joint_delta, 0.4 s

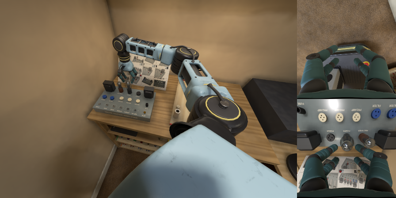R joints 86 53 -81 77 86 -94 -8, 550 -345 984, 1 0 -100, 86 51 1, 39, tips 19 -28 131, 19 28 131, -19 28 131, -19 -28 131. L joints -1 30 -87 42 -152 13 50, 51 316 418, -10 0 -99, 98 -17 -10, 40, tips 19 28 131, 19 -28 131, -19 -28 131, -19 27 131. Torso joints 703. Base. Head -47 50. Camera 105 -57 1398, 44 -47 -77, -73 -68 0

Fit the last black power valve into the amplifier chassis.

R532494514491508457497501t500500500i500500500m500500500r500500500 L500500500501500500500499t500500500i500500500m500499500r500501500 B500500500
